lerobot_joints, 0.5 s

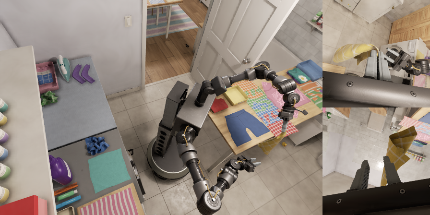R joints 106 52 -114 133 0 -37 66, 555 -115 1094, 72 65 -22, -65 55 -52, 30. L joints 127 30 -95 86 -54 32 146, 601 81 1269, 30 -66 -69, -48 -73 49, 2. Torso joints 680. Base. Camera 77 -801 2238, -19 53 -83, 88 47 9
{"right_j1.pos": 105.5, "right_j2.pos": 51.6, "right_j3.pos": -114.2, "right_j4.pos": 133.4, "right_j5.pos": 0.2, "right_j6.pos": -36.8, "right_j7.pos": 65.7, "right_grip.pos": 27, "left_j1.pos": 127.3, "left_j2.pos": 30.3, "left_j3.pos": -94.7, "left_j4.pos": 85.8, "left_j5.pos": -53.8, "left_j6.pos": 31.6, "left_j7.pos": 145.8, "left_grip.pos": 2, "t1.pos": 679.8, "forward.pos": 0.0, "left.pos": 0.0, "turn_left.pos": 0.0}

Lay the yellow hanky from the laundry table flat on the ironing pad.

{"right_j1.pos": 93.5, "right_j2.pos": 48.2, "right_j3.pos": -111.3, "right_j4.pos": 133.8, "right_j5.pos": 17.0, "right_j6.pos": -46.9, "right_j7.pos": 68.7, "right_grip.pos": 27, "left_j1.pos": 127.1, "left_j2.pos": 30.2, "left_j3.pos": -94.7, "left_j4.pos": 85.7, "left_j5.pos": -53.4, "left_j6.pos": 30.8, "left_j7.pos": 150.2, "left_grip.pos": 3, "t1.pos": 680.9, "forward.pos": 0.1, "left.pos": 0.0, "turn_left.pos": 0.0}
